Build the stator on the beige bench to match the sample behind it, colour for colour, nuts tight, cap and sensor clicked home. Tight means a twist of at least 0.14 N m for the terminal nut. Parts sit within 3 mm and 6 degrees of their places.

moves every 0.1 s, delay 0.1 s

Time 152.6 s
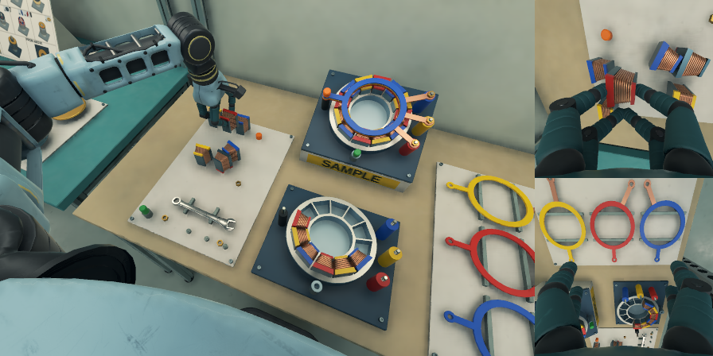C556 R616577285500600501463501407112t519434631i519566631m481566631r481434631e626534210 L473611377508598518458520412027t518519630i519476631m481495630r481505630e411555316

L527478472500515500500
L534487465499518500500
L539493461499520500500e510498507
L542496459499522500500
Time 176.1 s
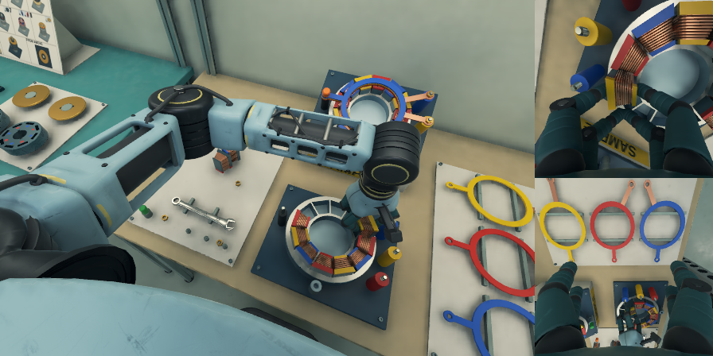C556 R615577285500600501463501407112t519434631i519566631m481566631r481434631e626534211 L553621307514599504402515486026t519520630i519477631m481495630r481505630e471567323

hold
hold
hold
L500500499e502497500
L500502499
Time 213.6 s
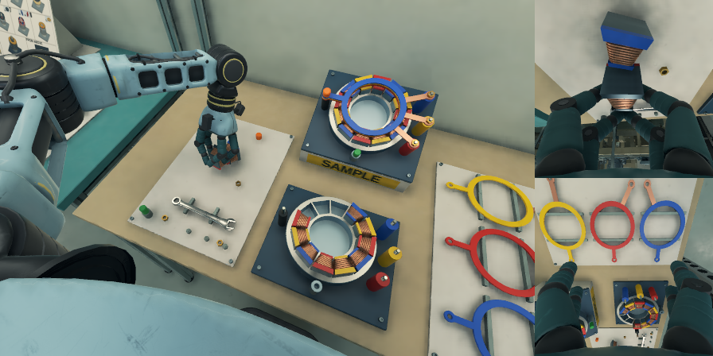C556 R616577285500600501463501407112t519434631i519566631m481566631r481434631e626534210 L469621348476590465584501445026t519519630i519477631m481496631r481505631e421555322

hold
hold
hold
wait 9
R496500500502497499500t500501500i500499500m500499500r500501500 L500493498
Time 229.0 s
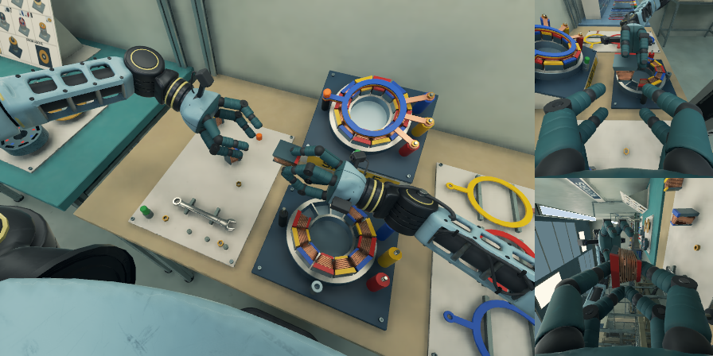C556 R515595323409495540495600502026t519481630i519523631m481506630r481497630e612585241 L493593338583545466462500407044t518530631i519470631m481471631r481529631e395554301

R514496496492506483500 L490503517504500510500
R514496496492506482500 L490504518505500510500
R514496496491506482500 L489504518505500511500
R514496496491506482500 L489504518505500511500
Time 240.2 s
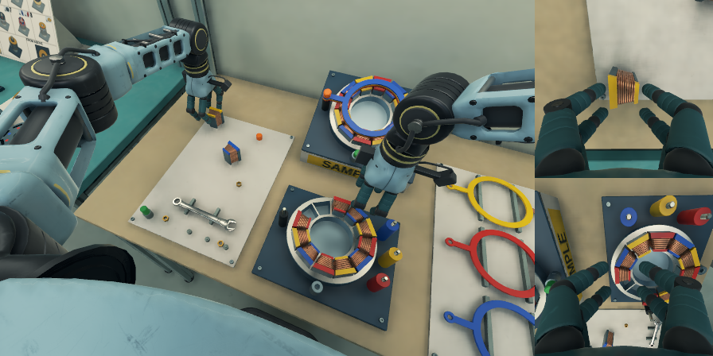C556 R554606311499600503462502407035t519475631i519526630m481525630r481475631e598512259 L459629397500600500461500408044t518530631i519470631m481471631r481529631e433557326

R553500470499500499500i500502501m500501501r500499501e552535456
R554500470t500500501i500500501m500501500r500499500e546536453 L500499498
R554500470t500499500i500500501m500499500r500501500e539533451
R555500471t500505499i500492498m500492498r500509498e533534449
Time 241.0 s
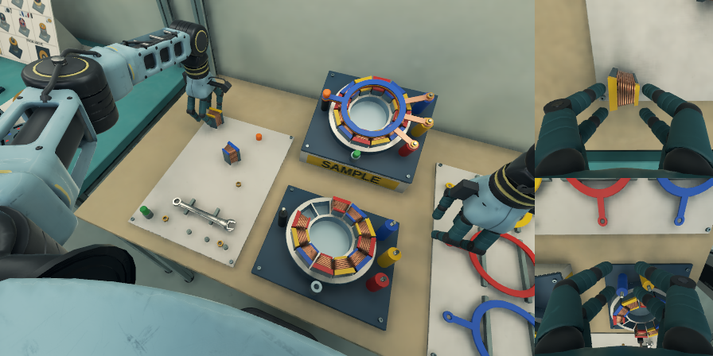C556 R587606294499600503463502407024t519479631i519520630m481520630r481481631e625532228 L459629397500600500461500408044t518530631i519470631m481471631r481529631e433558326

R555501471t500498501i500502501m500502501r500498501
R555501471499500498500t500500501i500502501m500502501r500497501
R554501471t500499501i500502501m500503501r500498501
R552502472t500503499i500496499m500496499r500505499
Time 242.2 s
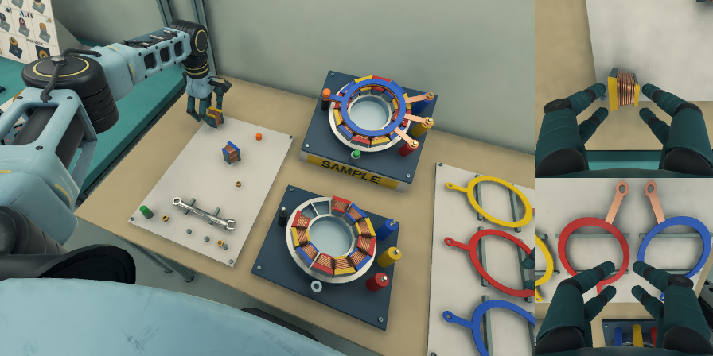C556 R625617275500600501463501407021t519481631i519519631m481518631r481481631e626549199 L459629397500600501461501408044t518530631i519470631m481471631r481529631e433558326

R502506497
hold
hold
hold
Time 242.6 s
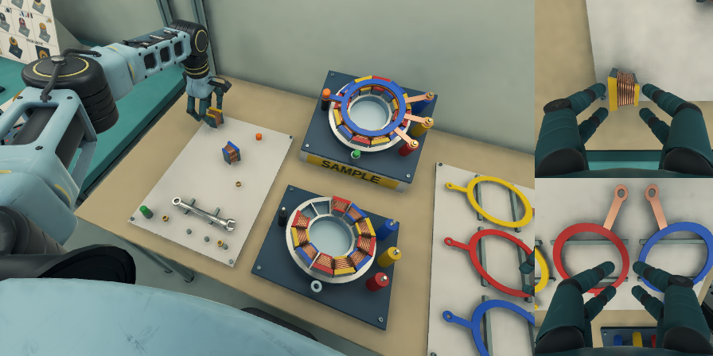C556 R626619274500600501463501407022t519481631i519519631m481518631r481481631e626549199 L459629397500600501461501408044t518530631i519470631m481471631r481529631e433558326

hold
hold
R499499500
R498499500 L498499499
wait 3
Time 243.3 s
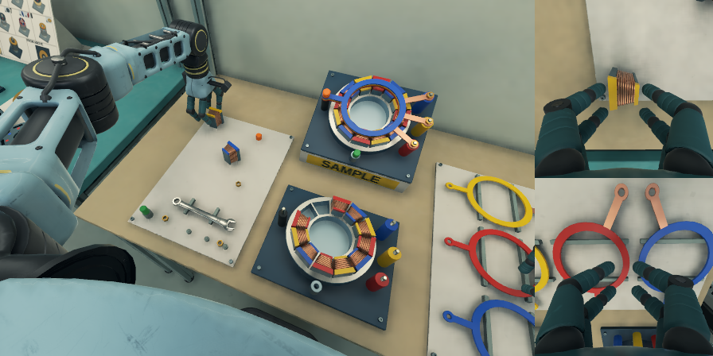C556 R626619274500600501463501407022t519481631i519519631m481518631r481481631e626549199 L458629397500600501461501408044t518530631i519470631m481471631r481529631e433558326

hold
Lt500495500i500505500m500506500r500495500
hold
Li500505500r500495500
Lt500496500i500505500m500506500r500495500
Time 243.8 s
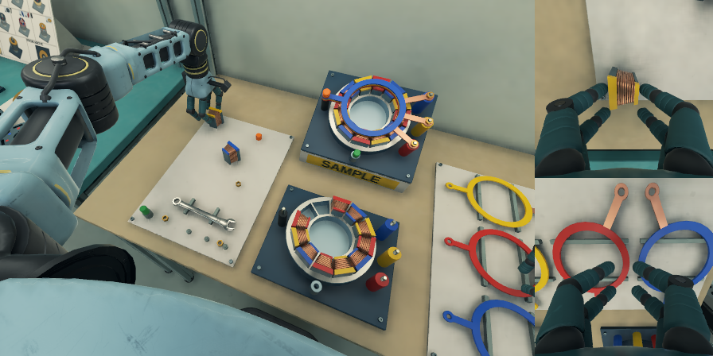C556 R626619274500600501463501407022t519481631i519519631m481518631r481481631e626549199 L458629397500600501461501408036t518526631i519474631m481475631r481525631e433558326

Lt500496500i500505500m500506500r500495500
Lt500496500i500505500m500506500r500495500
Lt500501500i500499500m500506500r500495500
Lt500501500i500499500m500506500r500495500
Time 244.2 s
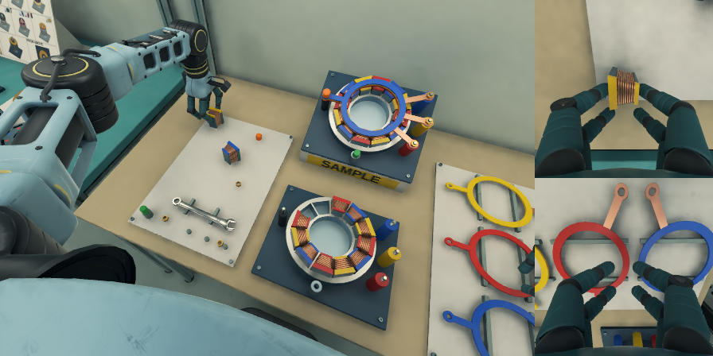C556 R626619274500600501463501407022t519481631i519519631m481518631r481481631e626549199 L458629397500600501461501408031t518523631i519476631m481482631r481520631e433558326

Lm500506500r500495500
Lm500506500r500495500
Lm500506500r500495500
Lm500506500r500495500
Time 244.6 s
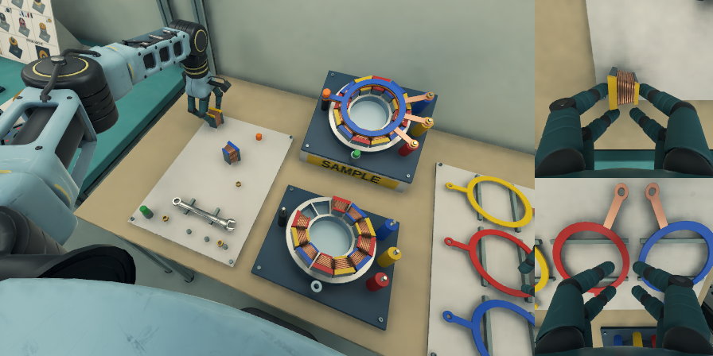C556 R626619274500600501463501407022t519481631i519519631m481518631r481481631e626549199 L458629397500600501461501408033t518524631i519475631m481488631r481514631e433558326

Li500501500m500506500r500495500
Lm500506500r500495500
Lr500495500
Lr500495500
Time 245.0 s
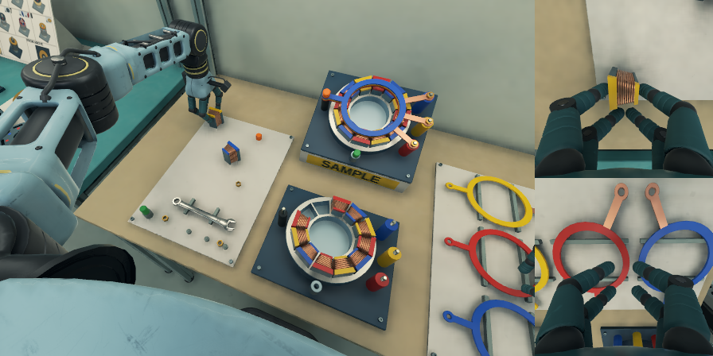C556 R626619274500600501463501407022t519481631i519519631m481518631r481481631e626549199 L458629397500600501461501408032t518524631i519476631m481494632r481510631e433558326

Lr500495500
Lt500490497i500516495m500515492r500486493
Lt500481493i500530487m500528481r500474483
Lt500474489i500539479m500537471r500466473
hold
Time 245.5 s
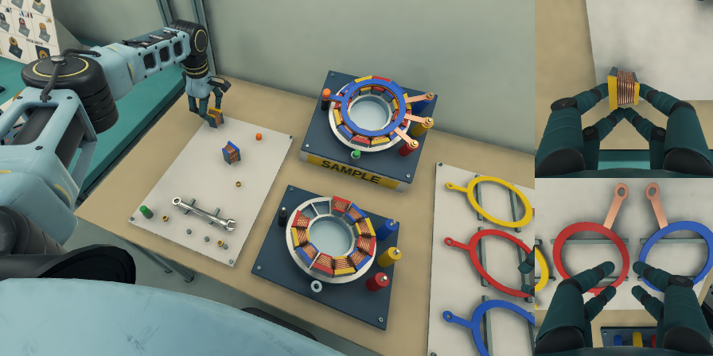C556 R626619274500600501463501407022t519481631i519519631m481518631r481481631e626549199 L458629397500600501461501408027t518521630i519479631m481496631r481506630e433558326

L499498498
L499495498r500467475
L500491498
L500487498
L500484498
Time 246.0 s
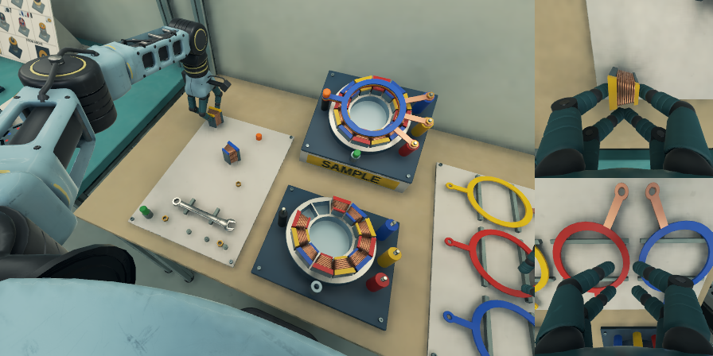C556 R626619274500600501463501407022t519481631i519519631m481518631r481481631e626549198 L458628397500600501461500408026t518521630i519478631m481496631r481506630e432557326

L500482499
L500482499
L500485499500500500500
L500489498
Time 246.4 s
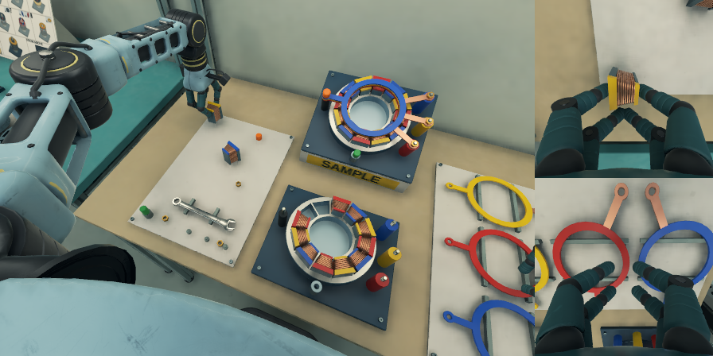C556 R626619274500600501463501407022t519481631i519519631m481518631r481481631e626549199 L458623397500600501461501408026t518521630i519478631m481496631r481506630e431555326

hold
hold
hold
hold
L500492499
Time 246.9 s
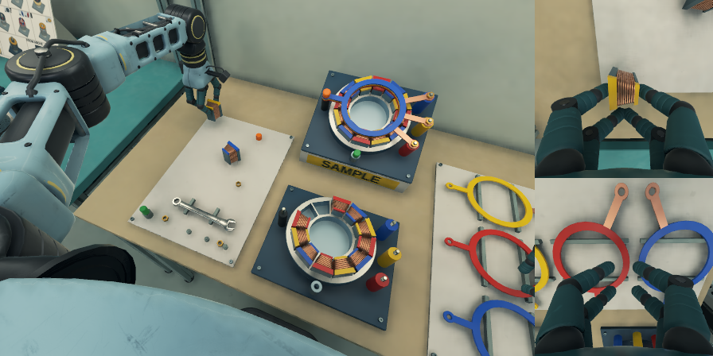C556 R626619274500600501463501407022t519481631i519519631m481518631r481481631e626549199 L458622397500600501461500408026t518521630i519478631m481496631r481506630e431555326

L499485499
L499476499
L499470498
L503467492500499500500
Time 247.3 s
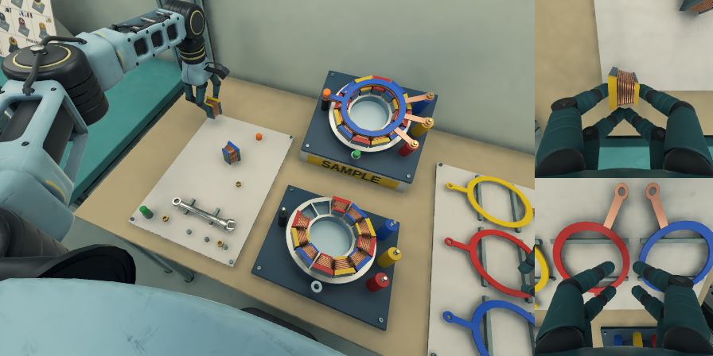C556 R626619274500600501463501407022t519481631i519519631m481518631r481481631e626549198 L458617397500600501461501408026t518521630i519478631m481496631r481506630e430552325

L510466485500497500500
L519470476500496500500
L527476469500494499500
Re501499501 L533485462500493499500e487493495
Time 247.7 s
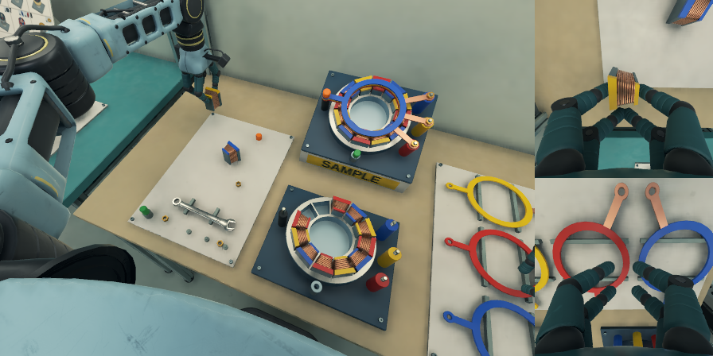C556 R626619274500600501463501407022t519481631i519519631m481518631r481481631e626549199 L461609394499600501463501407026t518521630i519478631m481496631r481506630e427550324

L537492457500492499500e489495496
L539496454499491500500e492497497
L540498453499491499500e496499498
L540498454499491499500e500499500
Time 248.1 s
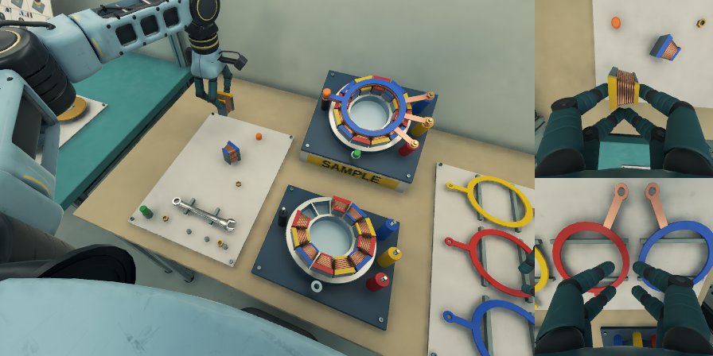C556 R626619274500600501463501407022t519481631i519519631m481518631r481481631e626549199 L473605381499600502472501404026t518521630i519478631m481496631r481506630e421548323

L541499454499491499500e504499502
L541499453499491499500
L541499452499491499500
L541499452499491499500
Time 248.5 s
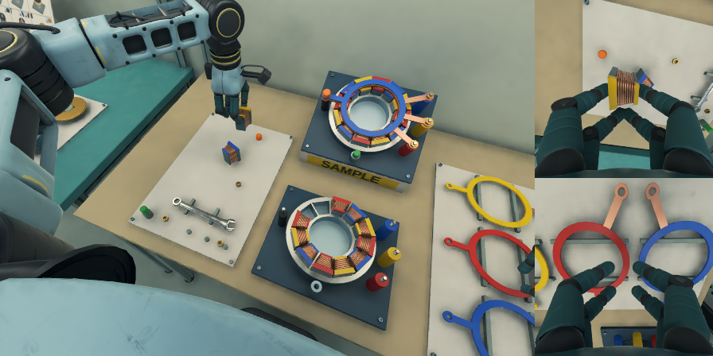C556 R626619274500600501463501407022t519481631i519519631m481518631r481481631e626549199 L486606367499600502481502402026t518521630i519478631m481496631r481506630e422548323

L541499452499491499500
L542499453499491499500
Re500500502 L541498454499492499500e523498508
L541498454500492499500e526497508
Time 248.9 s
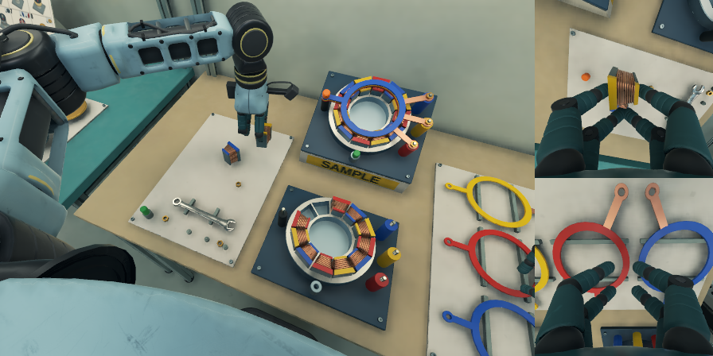C556 R626619274500600501463501407022t519481631i519519631m481518631r481481631e626549199 L497606355499600501490501401026t518521630i519478631m481496631r481506630e426548324

L541499453500491499500e529497508
L541499452500491499500
L541499452499491499500
L540499452499492499500
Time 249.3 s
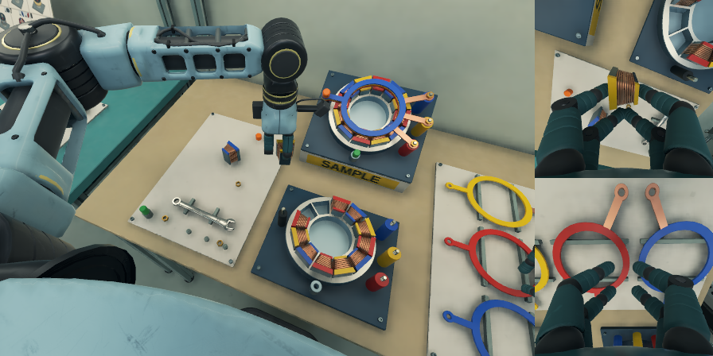C556 R626619274500600501463501407022t519481631i519519631m481518631r481481631e626549199 L512605339499600502500502400026t518521630i519478631m481496631r481506630e437547328

L540499453499491499500
L537500456500492499500
L534502461500493499500
L525507469500494499500e530502500
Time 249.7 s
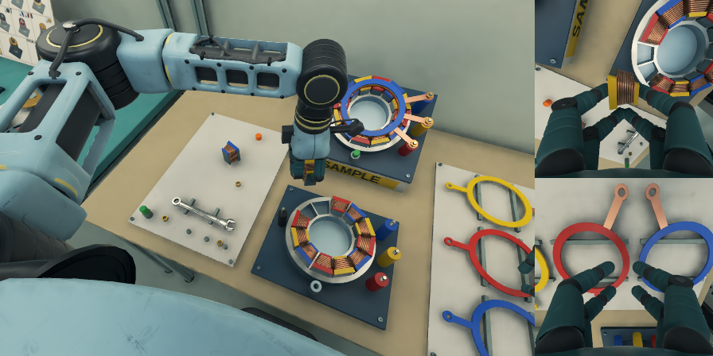C556 R626619274500600501463501407022t519481631i519519631m481518631r481481631e625549199 L524606325499600501509501400026t518521630i519478631m481496631r481506630e449548329

L517512478e521504500
L508518487e512506499
L503522494
L500524498
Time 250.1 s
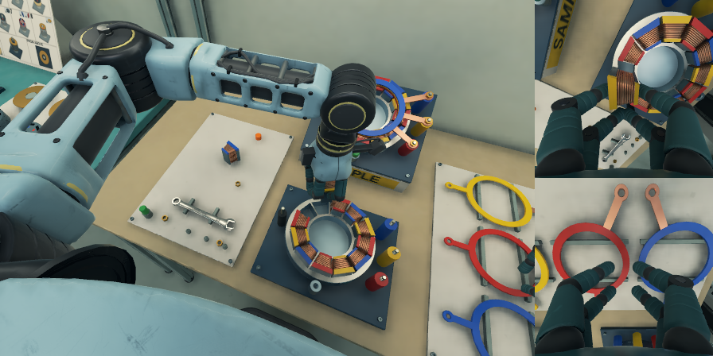C556 R626619274500600501463501407022t519481631i519519631m481518631r481481631e625549199 L530610318499600501514501401026t518521630i519478631m481496631r481506630e454550329

L499525500
L498521499
L498516499
L498510499
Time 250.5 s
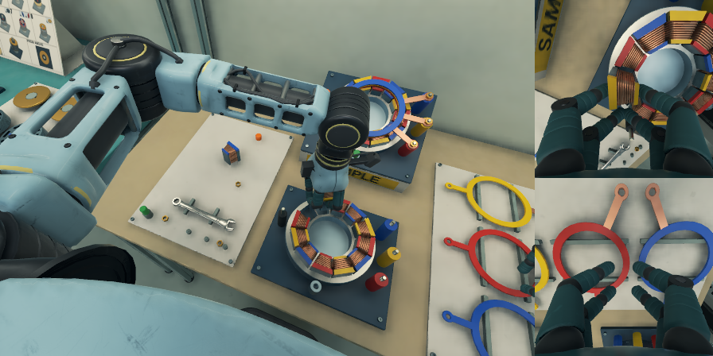C556 R626619274500600501463501407022t519481631i519519631m481518631r481481631e625549199 L530618318500600501514501401026t518521630i519478631m481496631r481506630e454553328

L498504499
hold
hold
hold
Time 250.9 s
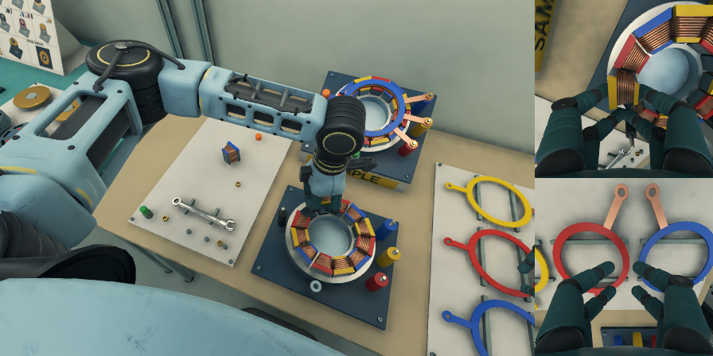C556 R626619274500600501463501407022t519481631i519519631m481518631r481481631e625549199 L530620318500600501514501401026t518521630i519478631m481496631r481506630e454554328

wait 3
L498499500
hold
hold
L499499499
L499500498501499500500
L500501498
L499502498
L499503498500500500500
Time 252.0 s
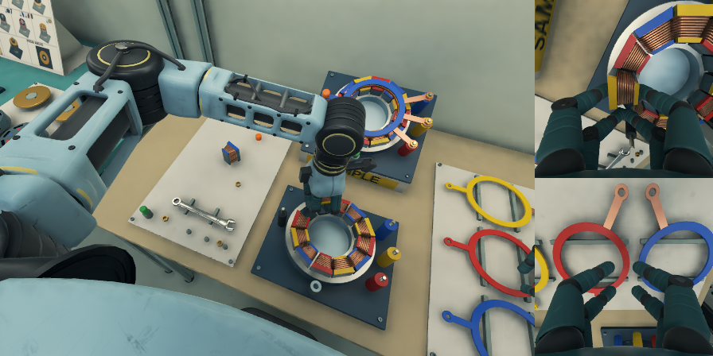C556 R626619274500600501463501407022t519481631i519519631m481518631r481481631e625549199 L530621318500600502514502401026t518521630i519478631m481496631r481506630e455554328

L499503499
L499502499
L499501499
hold
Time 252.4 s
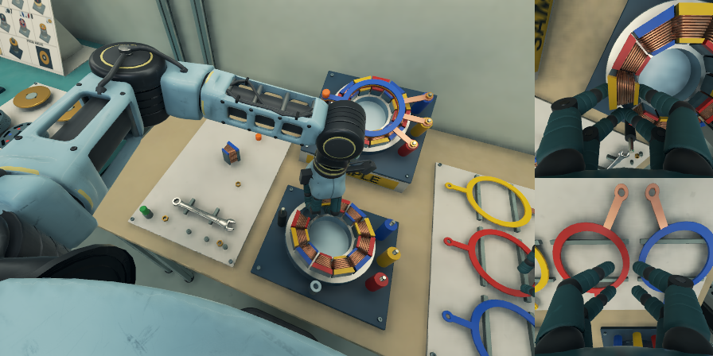C556 R626619274500600501463501407022t519481631i519519631m481518631r481481631e625549199 L530622318499600501514501401026t518521630i519479631m481496631r481506630e455555328

hold
hold
L499500499
L499501499
L499504499
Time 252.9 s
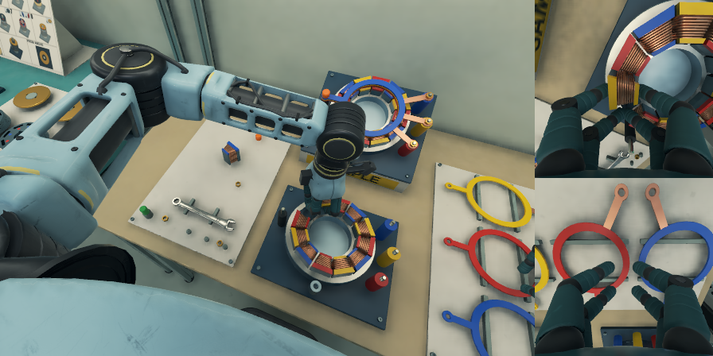C556 R626619274500600501463501407022t519481631i519519631m481518631r481481631e625549199 L530623317499600501514501401026t518521630i519478631m481496631r481506630e455555328

L498506500500500499500
L498507500
L498507500
L499506499
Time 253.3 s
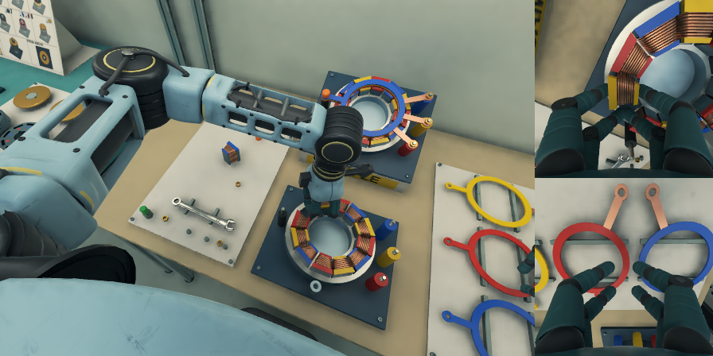C556 R626619274500600501463501407022t519481631i519519631m481518631r481481631e625549199 L530625318500600501514501401026t518521630i519479631m481496631r481506630e455557328

L499505499i499538479
L499503499
hold
hold
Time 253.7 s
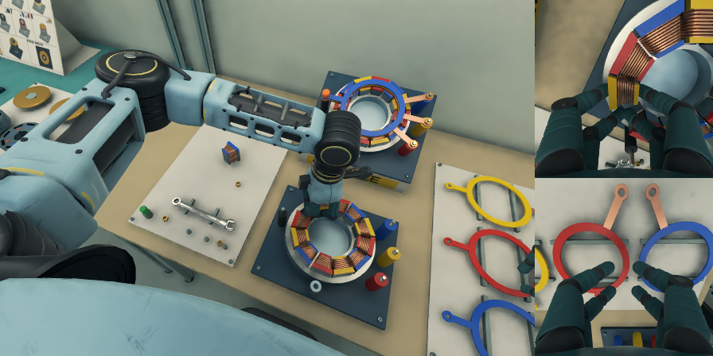C556 R626619274500600501463501407022t519481631i519519631m481518631r481481631e625549199 L530627318500600501514501401026t518521630i519479631m481496631r481506630e455557328

hold
L498500499t500482493i499530486m500529481r500474483
Lt500494498i500511497m500511495r500490495
Lt500501500i500499500m500499500r500501500
Lt500503500i500497500m500497500r500503500
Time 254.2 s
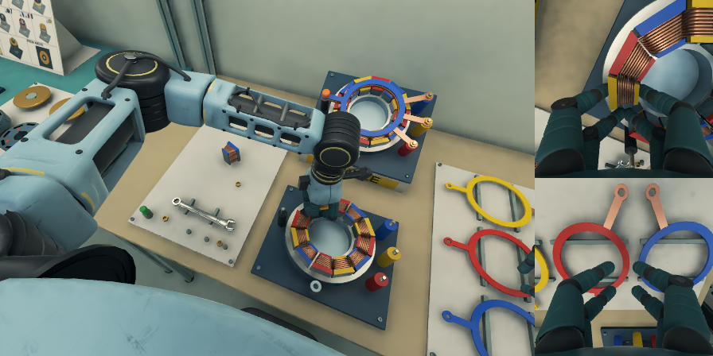C556 R626619274500600501463501407022t519481631i519519631m481518631r481481631e625549199 L530627317500600501514501401029t518522630i519477631m481495631r481507631e455557328

Lt500505500i500495500m500495500r500504500
Lt500512501i500489500m500479500r500519500
Lt500510501m500479500r500519501
Lt500503500i500497500r500519500
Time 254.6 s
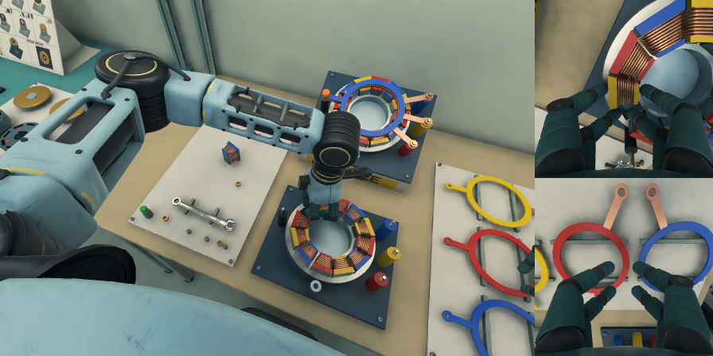C556 R626619274500600501463501407022t519481631i519519631m481518631r481481631e625549199 L530627318500600501514501401047t518532631i519469631m481480632r481516630e455557328

Lt500496500i500503500m500491499r500518501
Li500504500r500517500
Lr500518501
Lr500519501
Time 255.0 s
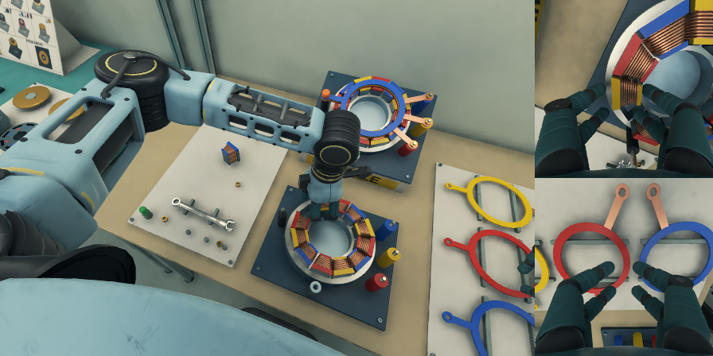C556 R626619274500600501463501407022t519481631i519519631m481518631r481481631e625549198 L530627318500600501514501401041t518528631i519471631m481472631r481522629e455557327

Lr500519502
Lr500520502
Lr500520502
Lr500520502
Lr500518501
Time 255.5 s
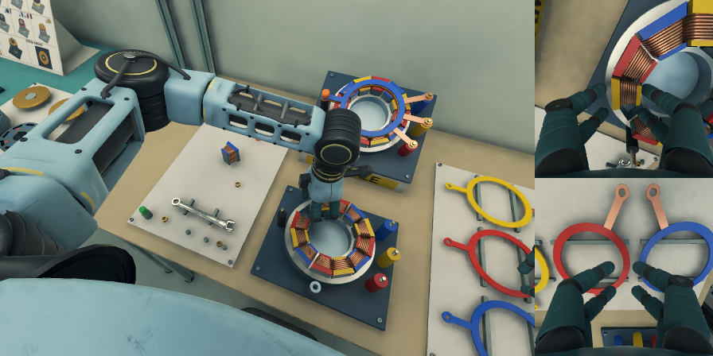C556 R626619274500600501463501407022t519481631i519519631m481518631r481481631e625549198 L530626317500600501514501401041t518528631i519471631m481472631r481532631e455557328

L497500498
L499498500r500496500
L500496501r500488500
L500493501r500486500
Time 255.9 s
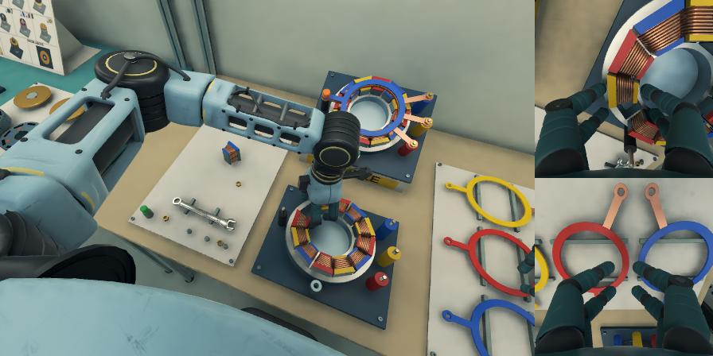C556 R626619274500600501463501407022t519481631i519519631m481518631r481481631e626549199 L530626317500600501514501401041t518528631i519471631m481472631r481540631e455557328

L499490500r500488500
L498489500r500489499
L498488500r500489499
L498489500r500490499
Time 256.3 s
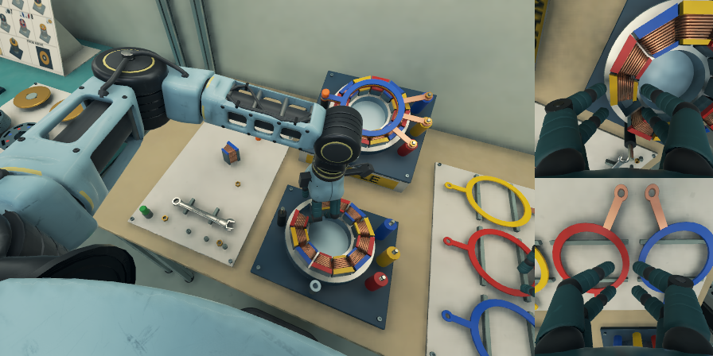C556 R626619274500600501463501407022t519481631i519519631m481518631r481481631e625549199 L530623318500600501515501401041t518528631i519471631m481472631r481531631e454556328

L498489500r500491499
L498490499r500495499
L499492499r500501500
Lr500504500
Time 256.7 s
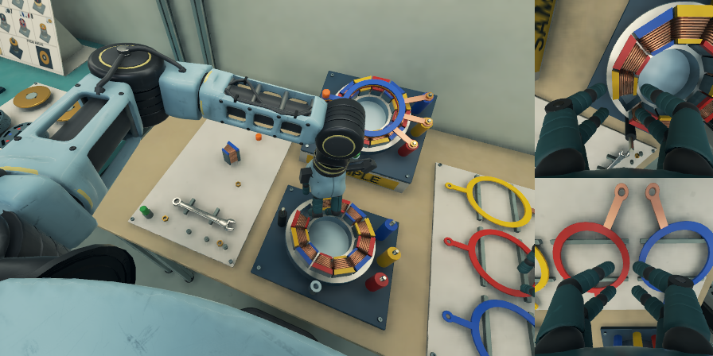C556 R626619274500600501463501407022t519481631i519519631m481518631r481481631e626549199 L530620318500600501514501401041t518528631i519471631m481472631r481523630e455555328

Lr500505501
hold
hold
L498493499e500493501
Re501501502 L497486500r500501500
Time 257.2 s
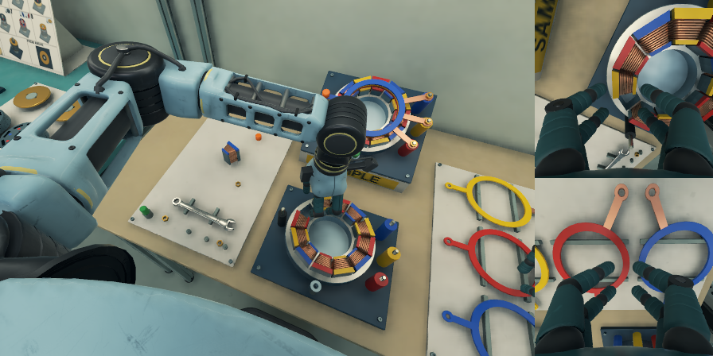C556 R626619274500600501463501407022t519481631i519519631m481518631r481481631e625549199 L530620318500600501514501401041t518528631i519471631m481472631r481528631e455554328

L494477503500502501500
L490471507500504502500
L483470513499507504500
L476472519499509506500
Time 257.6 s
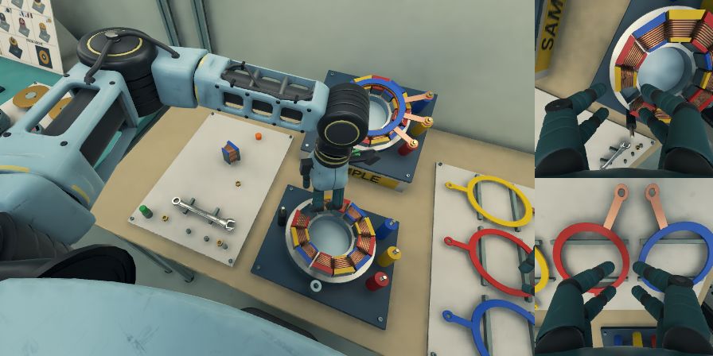C556 R626619274500600501463501407022t519481631i519519631m481518631r481481631e625549199 L529613319499600501512501401041t518528631i519471631m481472631r481528631e452549329

L468480524499513508500
L463489528500517510500t500501500
L460495531501520512500
L458499532501521513500
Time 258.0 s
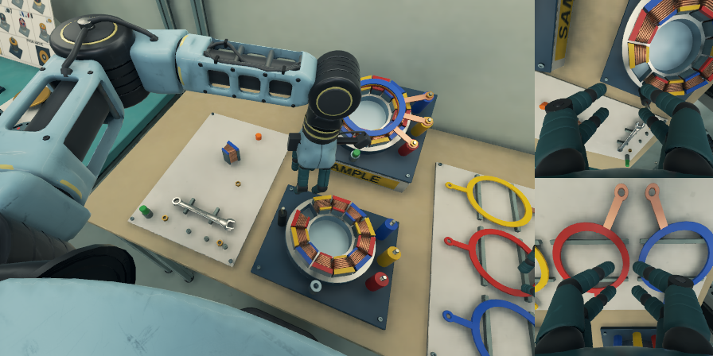C556 R626619274500600501463501407022t519481631i519519631m481518631r481481631e625549199 L520607326491600501497501400041t518528631i519471631m481472631r481529631e447546329

L458499533502521513500
L458500533502521513500m500499500r500501500
L458500533503522513500
L458500533504522513500
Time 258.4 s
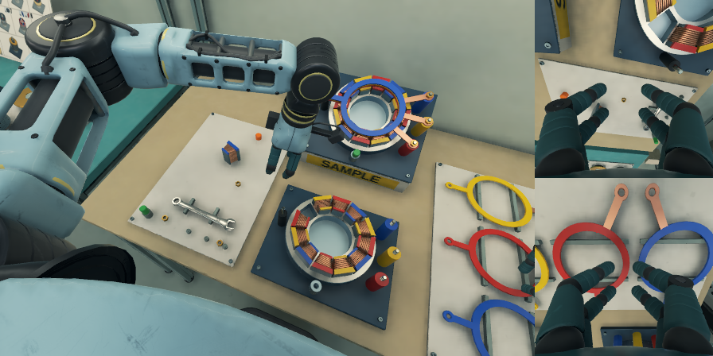C556 R626619274500600501463501407022t519481631i519519631m481518631r481481631e625549199 L507607337479598506475501403042t518529631i519471631m481471631r481529631e441545328

L457500533505522512500
L457500533506521512500i500499500e480493496
Re501499503 L457500532507521512500e478492495
L458501532507521511500
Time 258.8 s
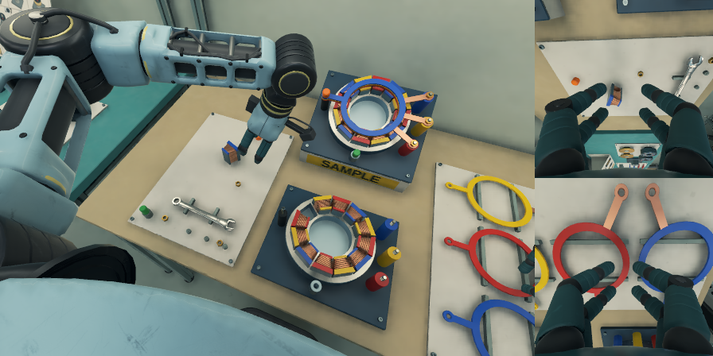C556 R626619274500600501463501407022t519481631i519519631m481518631r481481631e626549199 L494607348470594517453501412042t518529631i519471631m481471631r481529631e434544327

L459503530507520510500
L462505528507519509500
L467511524506514507500
L474517519504510505500
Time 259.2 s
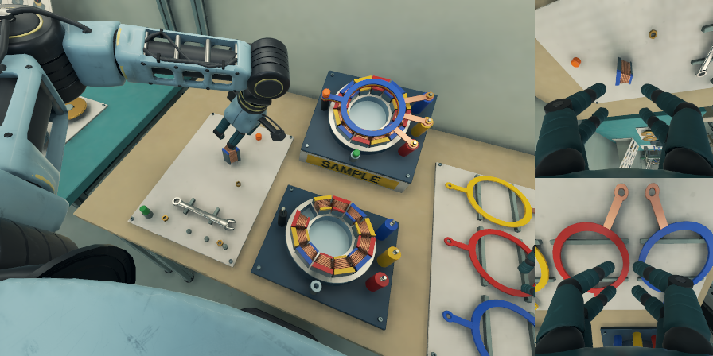C556 R626619274500600501463501407022t519481631i519519631m481518631r481481631e626549199 L482608357465589530435501424043t518529631i519470631m481471631r481529631e426543325

L481518514503506503500
L487515510502504502500
L492510506
L495505502
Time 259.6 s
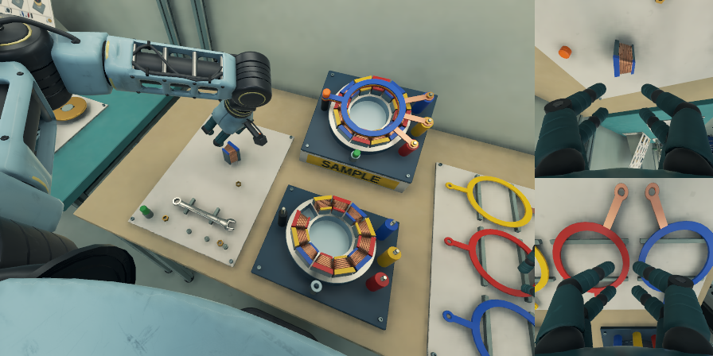C556 R626619274500600501463501407022t519481631i519519631m481518631r481481631e626549199 L476613362465587535430500429043t518529631i519470631m481471631r481529631e424545324

hold
hold
hold
L499503500
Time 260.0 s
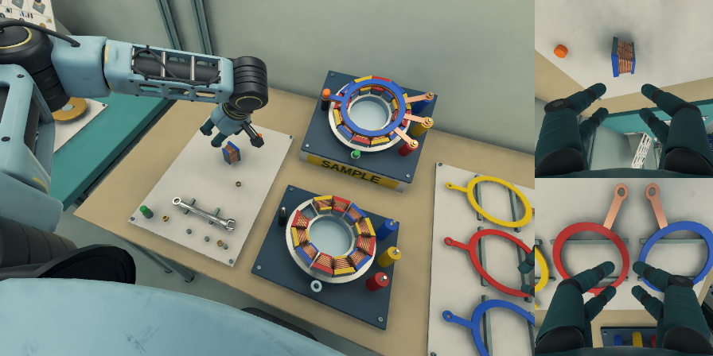C556 R626619274500600501463501407022t519481631i519519631m481518631r481481631e626549199 L475614363465586536430501429043t518529631i519470631m481471631r481529631e423545324

L499508500
L499514500500501500500
L499518500
L498519500
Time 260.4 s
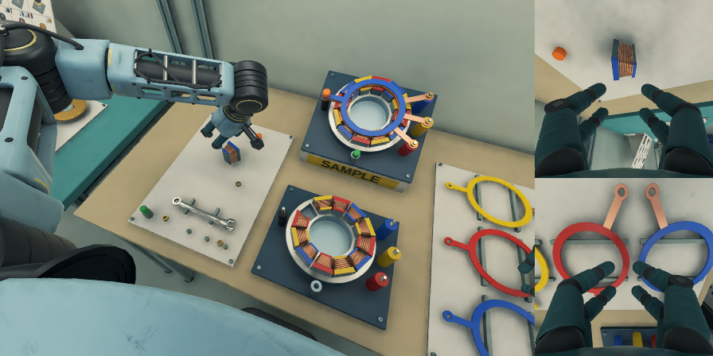C556 R626619274500600501463501407022t519481631i519519631m481518631r481481631e626549199 L475617363465586536429500429043t518529631i519470631m481471631r481529631e424547324

L499519500
L499519499e505504503
L499518499
L499514499
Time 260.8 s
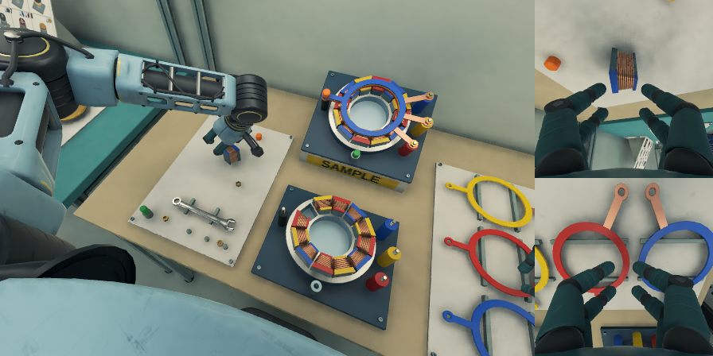C556 R626619274500600501463501407022t519481631i519519631m481518631r481481631e626549199 L475623363465586536429500429043t518529631i519470631m481471631r481529631e425548324

L499511499
hold
hold
hold
